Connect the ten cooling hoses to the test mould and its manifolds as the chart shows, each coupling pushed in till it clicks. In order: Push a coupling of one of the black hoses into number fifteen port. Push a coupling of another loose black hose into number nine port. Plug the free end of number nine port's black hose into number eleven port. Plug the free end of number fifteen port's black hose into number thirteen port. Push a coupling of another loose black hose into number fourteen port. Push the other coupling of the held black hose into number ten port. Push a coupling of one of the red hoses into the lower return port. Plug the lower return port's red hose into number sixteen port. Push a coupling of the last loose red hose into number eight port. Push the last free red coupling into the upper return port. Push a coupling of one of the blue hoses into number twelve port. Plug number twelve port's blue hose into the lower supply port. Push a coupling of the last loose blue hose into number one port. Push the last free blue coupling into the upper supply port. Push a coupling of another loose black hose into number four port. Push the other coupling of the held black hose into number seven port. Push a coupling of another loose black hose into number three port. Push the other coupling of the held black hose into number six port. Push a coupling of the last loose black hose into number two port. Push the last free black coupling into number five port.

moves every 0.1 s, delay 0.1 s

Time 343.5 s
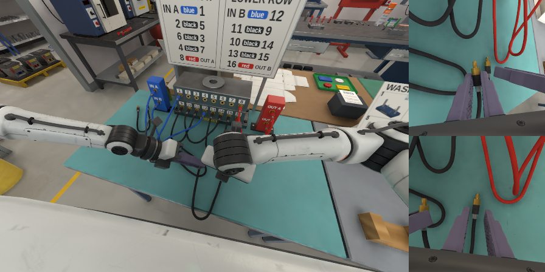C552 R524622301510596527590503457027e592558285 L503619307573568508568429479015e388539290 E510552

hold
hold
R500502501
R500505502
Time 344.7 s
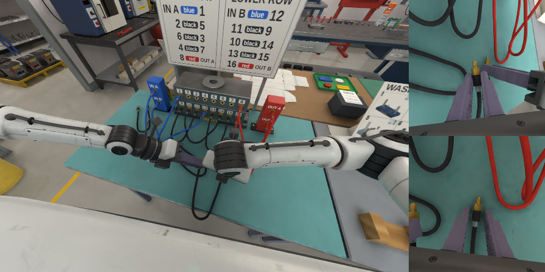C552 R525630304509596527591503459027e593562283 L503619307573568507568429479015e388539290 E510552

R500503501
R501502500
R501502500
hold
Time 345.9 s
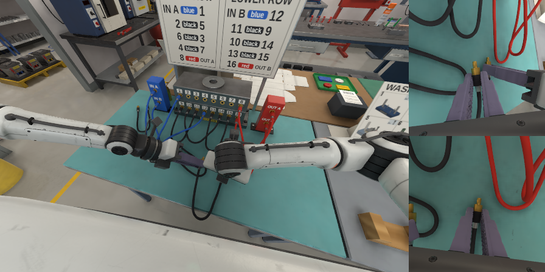C552 R525631304509596527591503459015e594562283 L503619307573568508568429479015e388539290 E510552

hold
R499498501501500501500 L500497500
R499494501 L499494500
R499487501501500502500e504491502 L499489500
R500480502501500502500 L500484501501500501500
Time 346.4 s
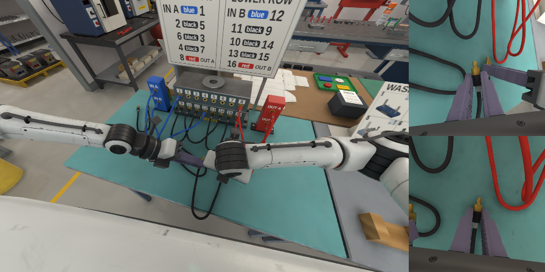C552 R525628304507596529591505459015e595560283 L503616307573568508568429479015e387537289 E510552

R500475505501499502500 L500481504501500503500
R500473508501498503500 L500480507501500505500
R501472510501497503500 L500481510502500506500
R502472511501497503500 L500482513503500507500
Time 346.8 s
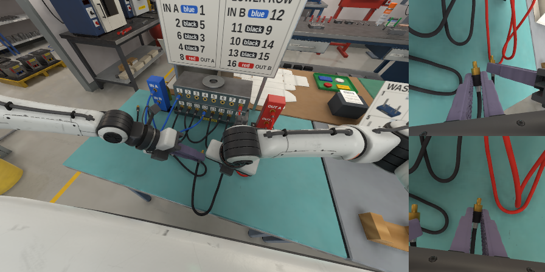C552 R525616307503595530592510462015e598554283 L503607310568572509572435478015e387532289 E510552

R502473512501497503500 L499483514503500508500
R502474513501497503500 L499483514502500509500
R501474513501497503500e508484498 L500483514502500509500
R502475514501497503500 L501484516503499508500
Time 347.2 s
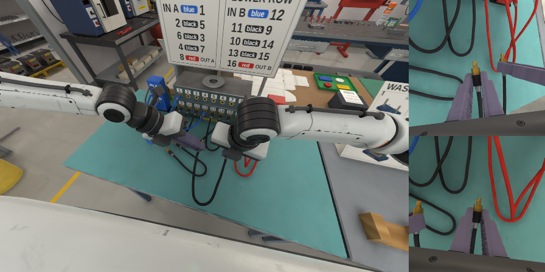C552 R526605313497595532593515466015e602548282 L502600316558580512580445475015e392525293 E510552

R502479516501497502500 L500487518503499508500
R501482519501498502500 L499489521503500508500
R501487523501498502500 L499492525502500508500
R502491525 L499494528502500507500
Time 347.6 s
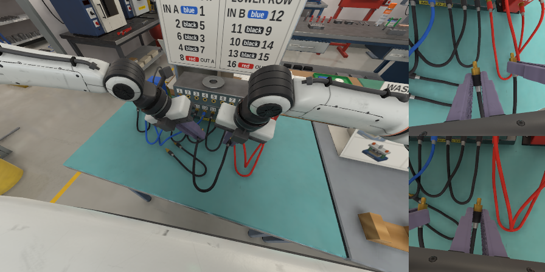C552 R527597321492594532594518470015e604544282 L502595325548586516586457474015e399519297 E510552

R503494526501499501500 L499496529503499507500e518489509
R503494526501499502500 L499497529503499507500
R503494526 L499497529503500507500
R503496527501499501500 L499499529502500507500
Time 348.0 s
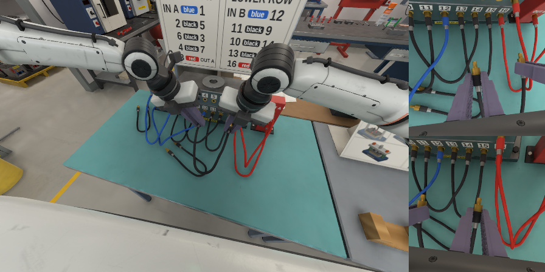C552 R528594333490594533594520471015e603544283 L502593338539590519590467473015e406515301 E510552

R502499526 L500502530502499506500
R502502525 L501504530502500504500
R502506525e494500503 L501506529501500502500e514503508
R503509525 L500509528
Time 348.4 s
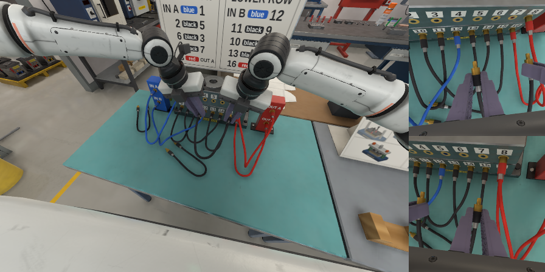C552 R529595344489594533594520472015e600544284 L502595351532592521593474473015e414516305 E510552

R504509525 L500509527
R505509525 L502509526501500500500
R505506523 L504505524
R505503520 L504503521
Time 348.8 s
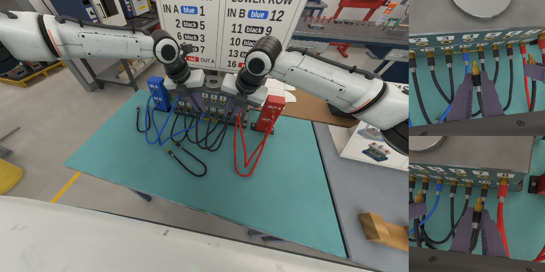C552 R531599355489594533594520472015e596545286 L503599362532592521593474473015e419521309 E510552

R504501515 L503501514
R502501509 L502500508
L500500504
hold
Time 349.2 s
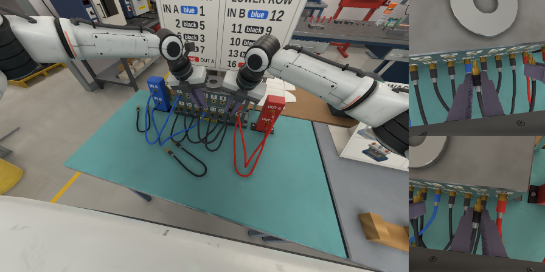C552 R532599359489594533594521472015e594545287 L504599367532592521593474473015e422522310 E510552

L500500500
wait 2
L500500501
L500501503499500501500
L500502504
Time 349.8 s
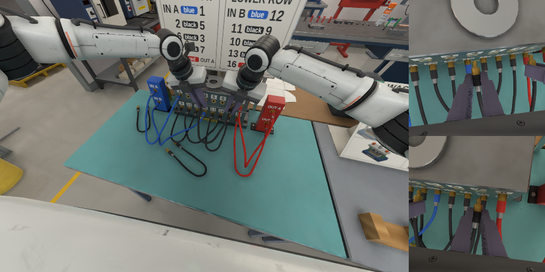C552 R532599359489594533594520472015e595545287 L504600367532593521593474473015e423523310 E510552

L501501505
L501500504
L500500503
L500500502
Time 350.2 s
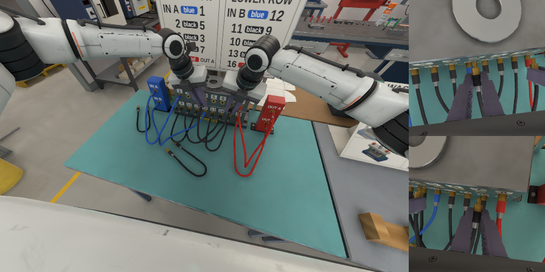C552 R532599359489594533594521472015e595545287 L504600369531593521593475473015e424523311 E510552

L501500502
L501500502
L501500502
L500500502
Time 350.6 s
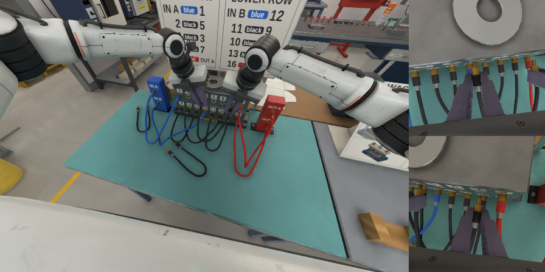C552 R532599359489594533594521472015e594545287 L504600370531593521593475473015e425524311 E510552

L500500502
L500500502
L500500503
L500500504
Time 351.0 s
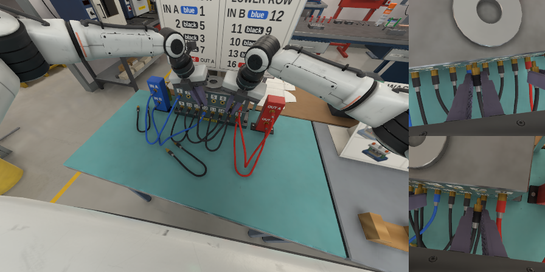C552 R532599359489594533594521472015e595545287 L504600370531593520593475473015e425524311 E510552

L501500504
L501501505e503497500
L501501505
L501501505
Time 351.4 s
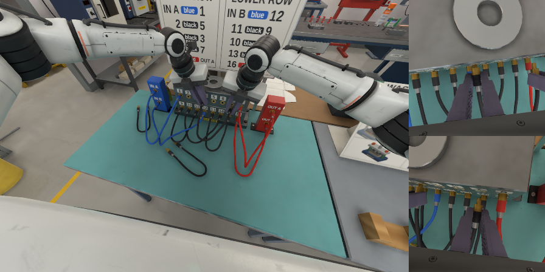C552 R532599359489594533594521472015e595545287 L505600371531593520593475473015e426523312 E510552

L501501506
L501501506
L502501507
hold
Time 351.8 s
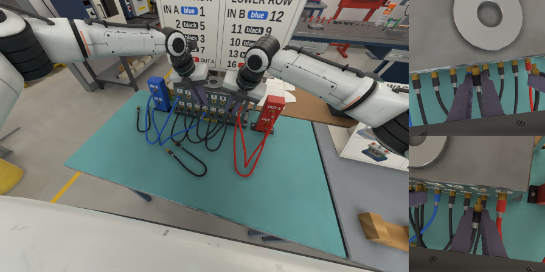C552 R532599359489594533594521472015e595545287 L505600372531593519593475473015e427524312 E510552

L502501508
L502501509
L502501509
L502501510
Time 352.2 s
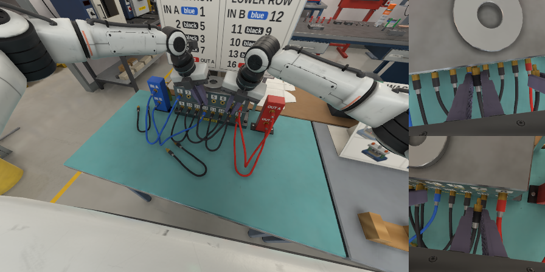C552 R532599359489594534594521472015e595545287 L505600373531593519593475473015e428524312 E510552

L502501509
hold
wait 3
L500501503
L499501500
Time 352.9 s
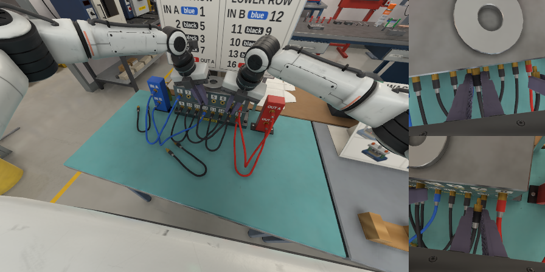C552 R532599359489594533594521472015e595545287 L505600373531593519593475473015e428524312 E510552

L499501498
L499500497
hold
hold
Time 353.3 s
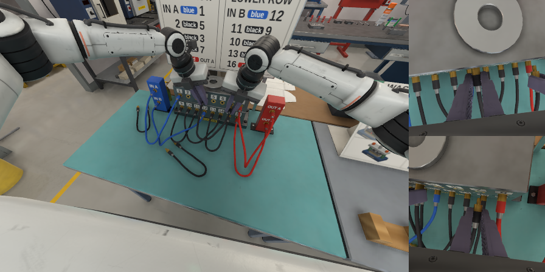C552 R532600359489594533594521472015e594545286 L505600372532592521593475473015e426524311 E510552

hold
R500499500
R501499502500500501500 L498500497
R501500503
R501501504
R500500503
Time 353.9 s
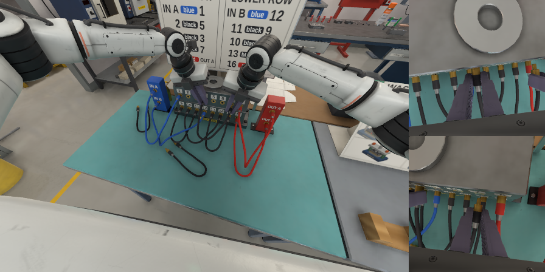C552 R533600360489594533594521472015e594546286 L505600372532592521593474473015e426524311 E510552

R500499502
R500499502
R500499502
R500499502
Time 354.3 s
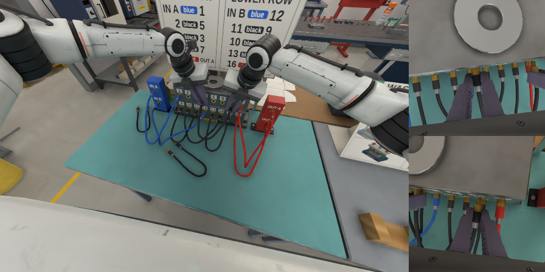C552 R533600361489594533594521472015e594546287 L505600372532592521593474473015e426524311 E510552

R500499502
R500499502
R500500502
R500500502
